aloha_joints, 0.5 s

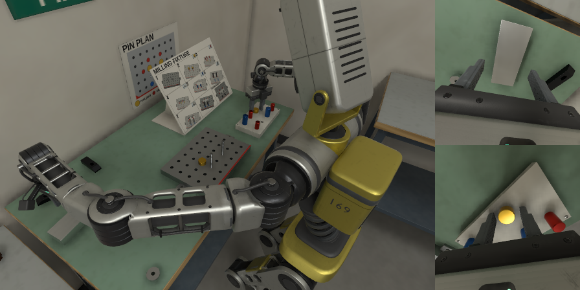R joints 78 64 -83 94 -96 86 -130, 455 -354 39, 0 0 -100, -34 -94 0, 45. L joints 91 55 -95 52 93 -87 -77, 524 490 76, 0 0 -100, 96 27 0, 83. Torso joints 404. Base. Camera -83 535 740, 48 -56 -67, -74 -67 2
[1.583, 0.958, -1.651, 0.903, 1.622, -1.518, -1.352, 0.75, 1.356, 1.117, -1.449, 1.641, -1.667, 1.503, -2.268, 0.41, 0.404, 0.000, 0.000, 0.000]

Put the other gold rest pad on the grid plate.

[1.583, 0.958, -1.651, 0.903, 1.622, -1.518, -1.352, 0.75, 1.355, 1.116, -1.449, 1.640, -1.668, 1.502, -2.268, 0.17, 0.404, 0.000, 0.000, 0.000]
